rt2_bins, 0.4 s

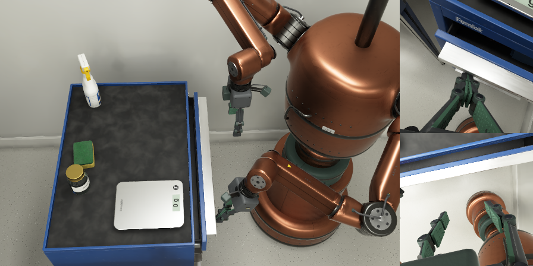R 438 -184 232, 0 0 -100, -65 -76 0, 83. L 667 -38 48, 35 -24 -91, -57 -82 0, 0. Camera 1183 295 1369, -45 -38 -81, -67 74 2

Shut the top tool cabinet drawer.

0 128 128 128 128 128 128 101 138 119 128 128 128 128 255
